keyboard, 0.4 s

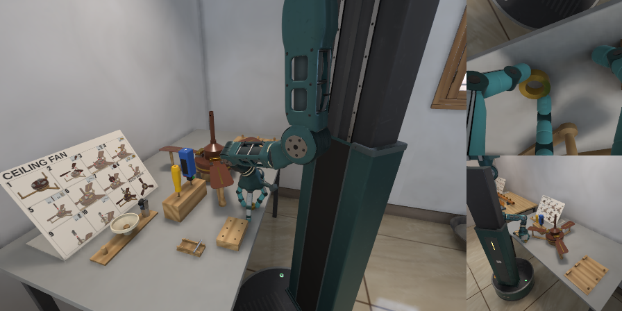R 51 511 659, -1 100 1, -94 -1 -35, 65, tips 0 -26 152, 56 33 152, -26 15 155. Base. Camera 1249, -1 41 91, 100 3 0

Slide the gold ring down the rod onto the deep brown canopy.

> r17 x15
